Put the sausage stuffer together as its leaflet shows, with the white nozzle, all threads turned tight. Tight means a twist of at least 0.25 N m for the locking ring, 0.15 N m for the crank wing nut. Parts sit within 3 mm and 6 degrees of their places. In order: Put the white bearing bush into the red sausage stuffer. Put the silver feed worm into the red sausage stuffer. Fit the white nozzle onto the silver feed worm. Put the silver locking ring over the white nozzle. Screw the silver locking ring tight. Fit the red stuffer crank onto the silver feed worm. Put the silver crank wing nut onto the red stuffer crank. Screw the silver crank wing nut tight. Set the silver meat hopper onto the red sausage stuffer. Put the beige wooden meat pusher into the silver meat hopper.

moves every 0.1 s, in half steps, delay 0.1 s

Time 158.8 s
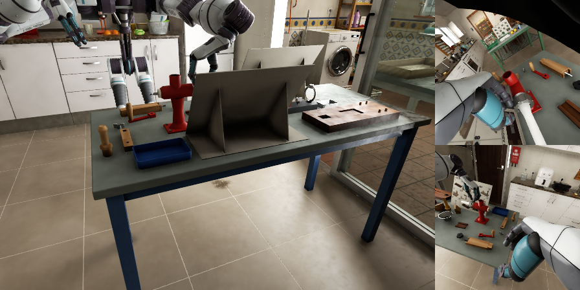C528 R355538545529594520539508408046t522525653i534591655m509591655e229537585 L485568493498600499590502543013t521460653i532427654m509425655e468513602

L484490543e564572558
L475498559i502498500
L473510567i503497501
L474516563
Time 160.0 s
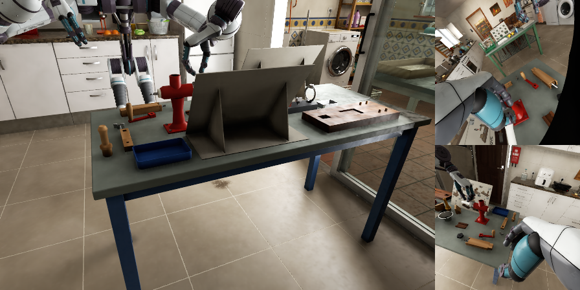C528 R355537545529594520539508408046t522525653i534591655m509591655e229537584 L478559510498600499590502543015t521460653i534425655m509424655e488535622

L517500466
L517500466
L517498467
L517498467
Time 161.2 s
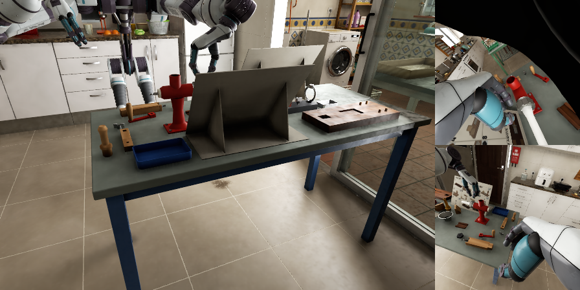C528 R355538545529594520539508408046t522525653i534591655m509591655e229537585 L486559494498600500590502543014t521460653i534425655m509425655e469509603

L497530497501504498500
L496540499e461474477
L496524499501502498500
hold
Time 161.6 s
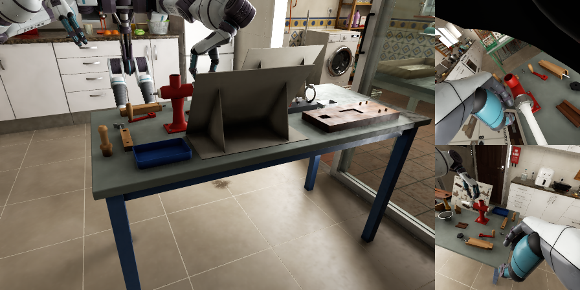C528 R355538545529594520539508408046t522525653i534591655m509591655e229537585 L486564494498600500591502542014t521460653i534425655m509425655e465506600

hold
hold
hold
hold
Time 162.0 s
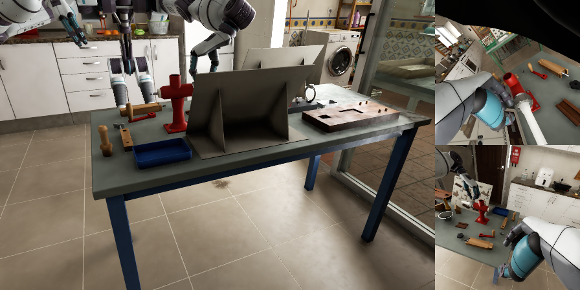C528 R356538545529594520539508408046t522525653i534591655m509591655e229536585 L486564494499600500591501542014t521460653i534425655m509425655e464506600

L498506499
hold
hold
hold
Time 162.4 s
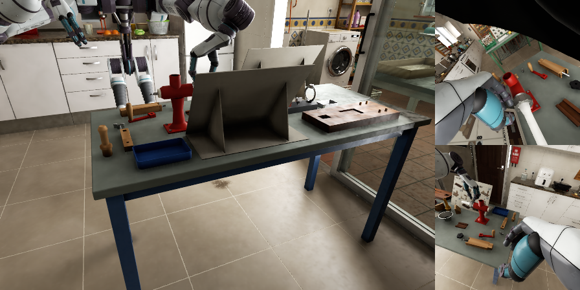C528 R355538545529594520539508408046t522525653i534591655m509591655e229536585 L486565494499600500591501542014t521460653i534425655m509425655e464507600

hold
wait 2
L496492505
L493482515e568574545
L495480523
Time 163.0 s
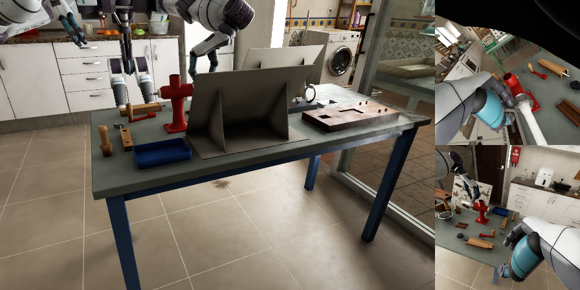C528 R355538545529594520539508408046t522525653i534591655m509591655e229536585 L485564494499600500591501542014t521460653i534425655m509425655e467510602

L487484536
L477492547
L474502557
L471508560
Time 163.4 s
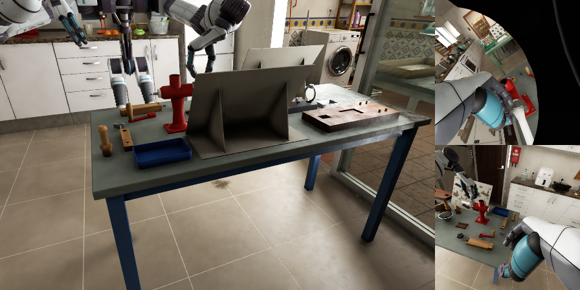C528 R355538545529594520539508408046t522525653i534591655m509591655e229537585 L482561501500600500591500542014t521460653i534425655m509425655e481526614

L475518553
L482526543501502503500
L491496522
L497452501
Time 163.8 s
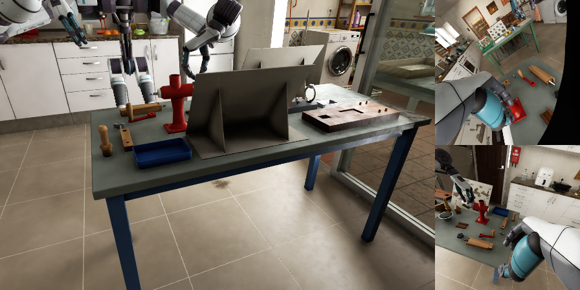C528 R355537545529594520539508408046t522525653i534591655m509591655e229537585 L477564512500600499591500541014t521460653i534425655m509425655e489539625

L504442487
L509472480
L510498476
L512502475
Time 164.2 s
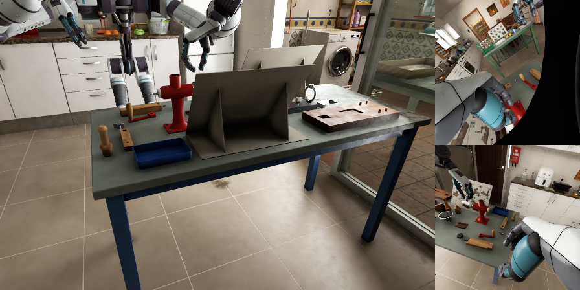C528 R355538545529594520539508408046t522525653i534591655m509591655e229537585 L477556511499600500591501541014t521460653i534425655m509425655e488534622

L512500475
L512496475
L512498476
L510498476
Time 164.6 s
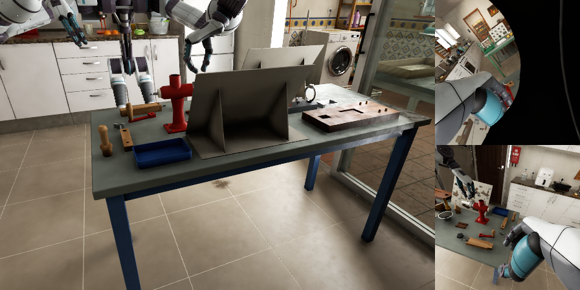C528 R356538545529594520539508408046t522525653i534591655m509591655e229537585 L480556505499600500591501541014t521460653i534425655m509425655e484529617

L512500475
L512500475
L512500475
L512498475
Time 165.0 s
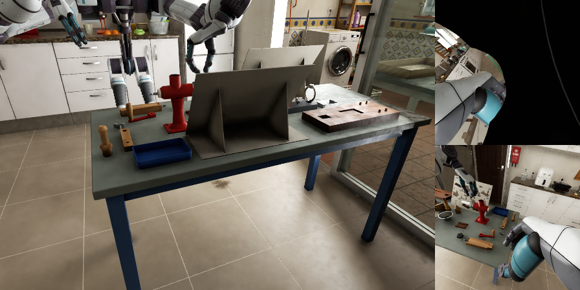C528 R355538545529594520539508408046t522525653i534591655m509591655e229537585 L483556500499600500591501541014t521460653i534425655m509425655e479521611

L513498471
L510498474
L505496485
L502498494
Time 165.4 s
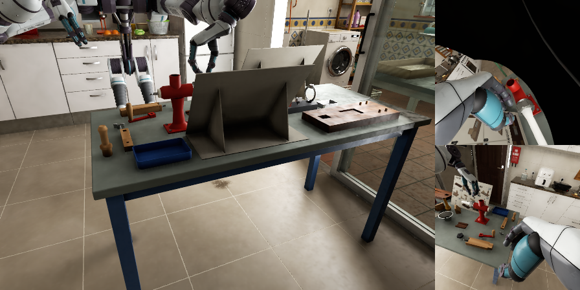C528 R356538545528594520539508408046t522525653i534591655m509591655e229537585 L485556495498600500591502541014t521460653i534425655m509425655e468506602

hold
hold
hold
hold
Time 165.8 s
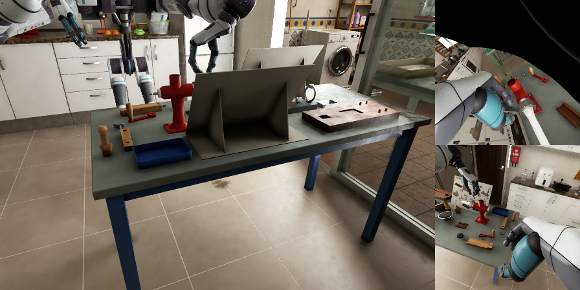C528 R356538545529594520539508408046t522525653i534591655m509591655e229537585 L486556494499600500591501541014t521460653i534425655m509425655e465502600

hold
Le508510507
L500500500
hold
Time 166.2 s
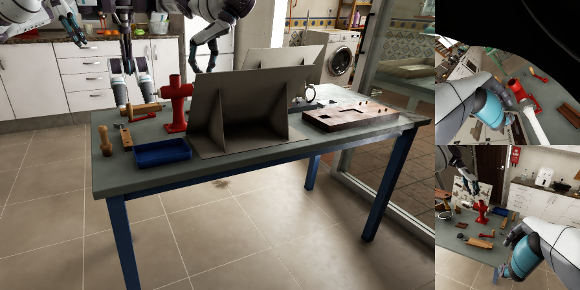C528 R355538545529594520539508408046t522525653i534591655m509591655e229537585 L485556494499600500591501541014t521460653i534425655m509425655e465503600

hold
hold
L498538499e494514498
L498544499e492516498
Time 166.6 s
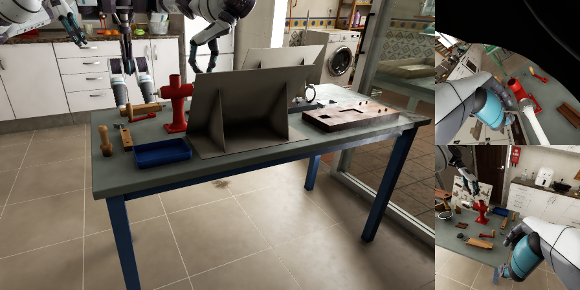C528 R355538545529594520539508408046t522525653i534591655m509591655e229537584 L486556494499600500591501541014t521460653i534425655m509425655e465503600

L500526500e494508498
hold
hold
L500500500501500498500
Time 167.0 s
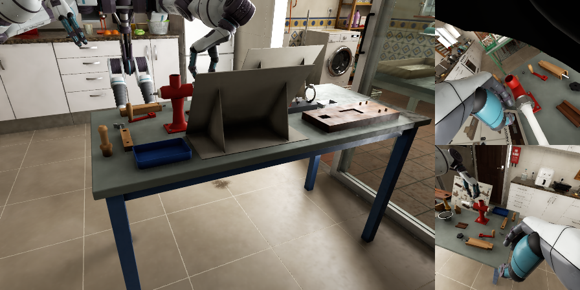C528 R356538545529594520539508408046t522525653i534591655m509591655e229537585 L486561494499600500591501541014t521460653i534425655m509425655e464505600

hold
hold
hold
hold
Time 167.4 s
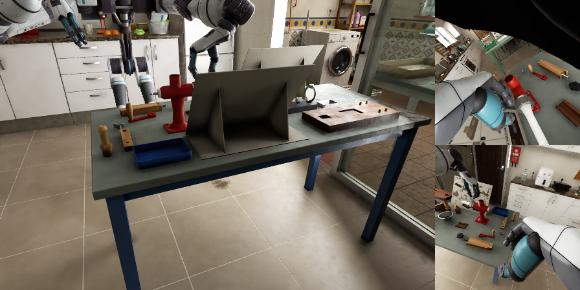C528 R355538545529594520539508408046t522525653i534591655m509591655e229537585 L486562494500600500591500541014t521460653i534425655m509425655e464504599

L499500502e510510503
L501500503e514516509
Le509510505
hold
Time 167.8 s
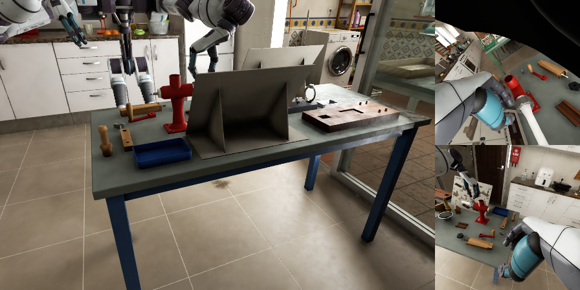C528 R355538545529594520539508408046t522525653i534591655m509591655e229537585 L486562494500600500591500541014t521460653i534425655m509425655e465506600

hold
hold
L498520499500502500500e489496496
L498522499e487496496
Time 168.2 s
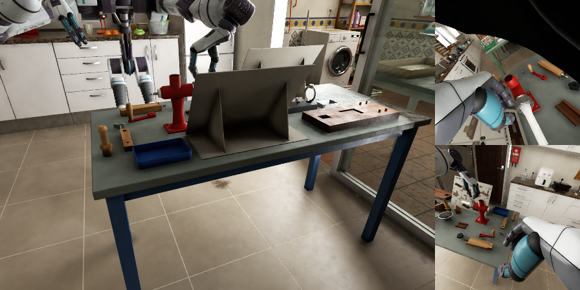C528 R355538545529594520539508408046t522525653i534591655m509591655e229537585 L486562494500600500591500541014t521460653i534425655m509425655e466506600

hold
hold
hold
hold
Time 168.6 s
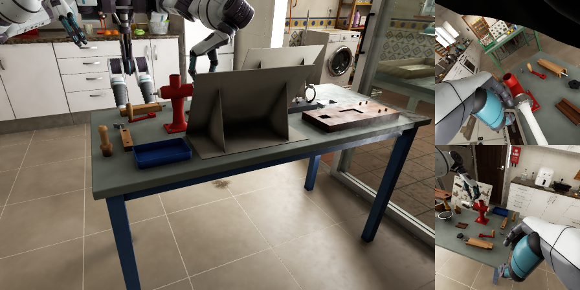C528 R355538545529594520539508408046t522525653i534591655m509591655e229537584 L485564494500600500592500540014t521460653i534425655m509425655e464506600

Le510508507
L501500503e529526520 B501499500
L503502509e545538529 B503498500
L505500512e547538536 B505496500
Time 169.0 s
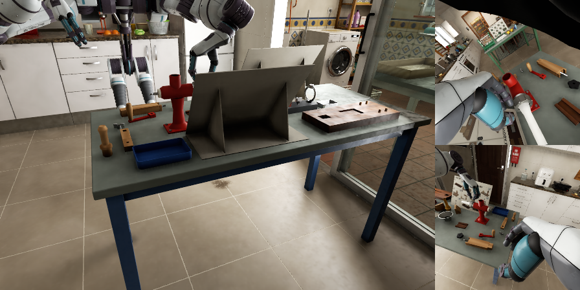C528 R355538545529594520539508408046t522525653i534591655m509591655e229537584 L485564494500600500592500540014t521460653i534425655m509425655e467508601

L505502516e545536537 B508495500
L504502520e545536537 B510493500
L505502523e542534539 B511492500
L506504527e540530538 B511492500
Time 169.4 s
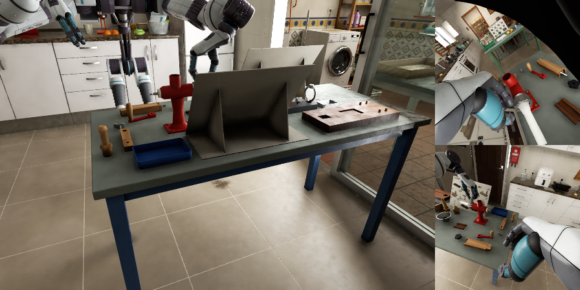C528 R355537541529594520539508408046t522525653i534591655m509591655e228537581 L486564494501600500592500540014t521460653i534425655m509425655e477516605

L507500530 B511492500
L507500532 B512491500
L507500530 B512491500
L507500525 B511492500
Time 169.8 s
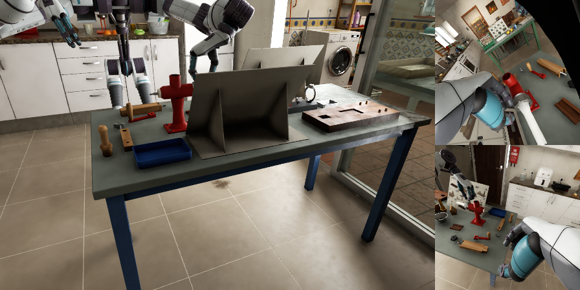C528 R353537535529594520539508408046t522525653i534591655m509591655e227537575 L486564494500600500592500540014t521460653i534425655m509425655e484522607

L506500521 B510493500
L504500520 B508494500
L503500518 B506496500
L503500511 B504497500
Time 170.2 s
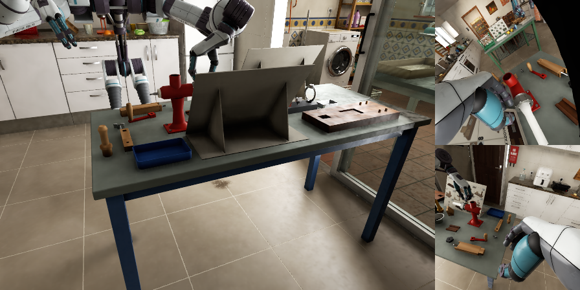C528 R352538530529594520539508408046t522525653i534591655m509591655e226537569 L485564494500600500592500540014t521460653i534425655m509425655e487526607

L503498505
hold
hold
L499480496
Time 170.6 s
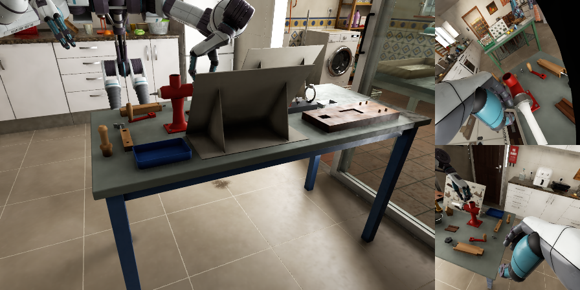C528 R351538528529594520539508408046t522525653i534591655m509591655e225537568 L486565494500600500592500540014t521460653i534425655m509425655e488527607

L501472492
L498510493
L497556501500502500500
L495542515
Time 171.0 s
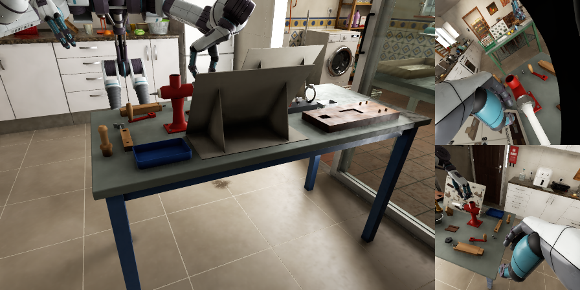C528 R351537529529594520539508408046t522525653i534591655m509591655e226537568 L485562493500600500592500540014t521460653i534425655m509425655e487525606

L491496529
L481486553
L474496569i502498501e547532565
L473512571i502497501
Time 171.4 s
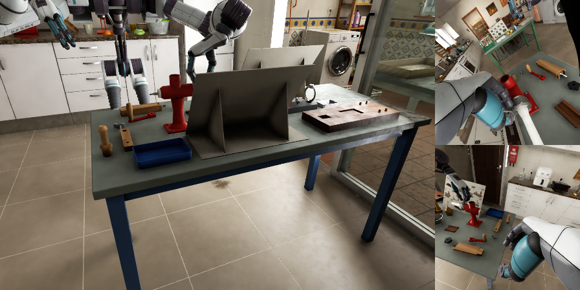C528 R351538528529594521539508408046t522525653i534591655m509591655e225537568 L483564497500600499592501540013t521460653i532427654m509425655e491530612

L476520562
L482530549i500499500
L490534537m500498501
L499492516i499501500m500498501
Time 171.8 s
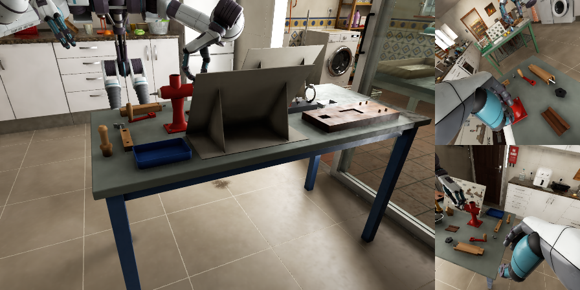C528 R351538529529594520539508408046t522525653i534591655m509591655e225537568 L477566511500600499592500539014t521460653i534424655m509426654e499538625

L508442496m500498501
L520442458m500499500
L532478424m500501500
L540500406m500501500e444442407
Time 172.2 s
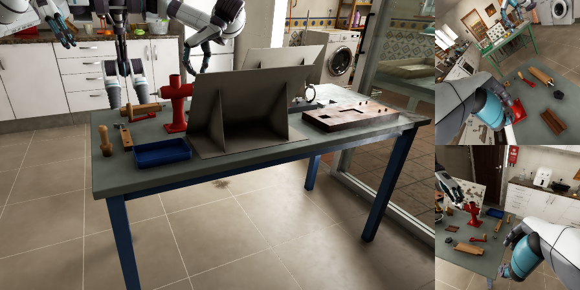C528 R352537529529594520539508408046t522525653i534591655m509591655e226537568 L479559510500600499592501539015t521460653i533425655m509424655e499534623

L537516417
L520550456
L502560494
L494526519
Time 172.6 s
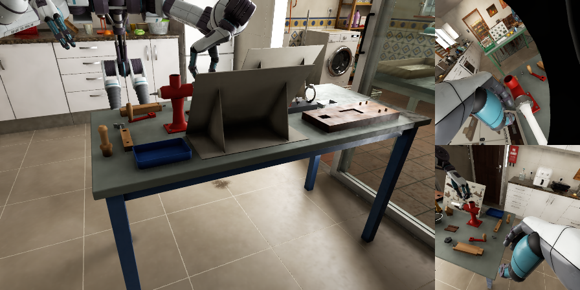C528 R351538528529594520539508408046t522525653i534591655m509591655e226537568 L486564494499600501592501539014t521460653i533425655m509425655e488526606

L489492534i501498501
L479492552i502498501
L476502564
L474512567i502497501e543534568
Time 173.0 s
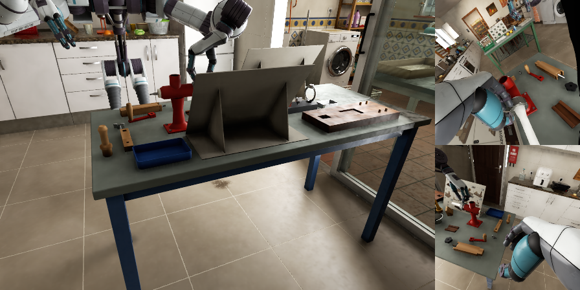C528 R351538529529594520539508408046t522525653i534591655m509591655e225537568 L483564500500600500592500540014t521460653i533426654m509425655e492531613

L477516560i501498500
L481530546502500501500i500500499
L487520527i499501500m500497501
L496474507
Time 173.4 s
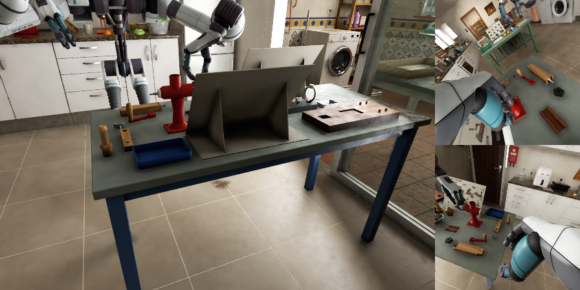C528 R352537529529594520539508408046t522525653i534591655m509591655e225537568 L478566512501600499592500540014t521460653i534424655m509427654e500538626

L506442481
L519460445m500501500
L530494417m500501500
L534508406
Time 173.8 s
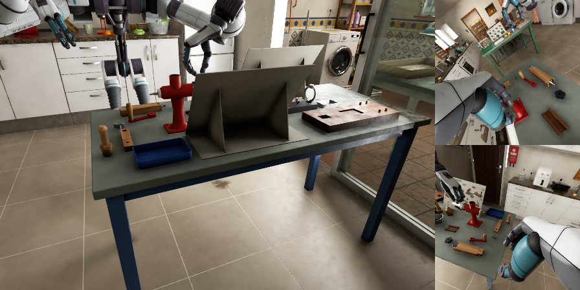C528 R352537529529594520539508408046t522525653i534591655m509591655e226537568 L480559508500600500592500540015t521460653i534425655m509424655e498533621

L530508419
L515504459
hold
L503498503
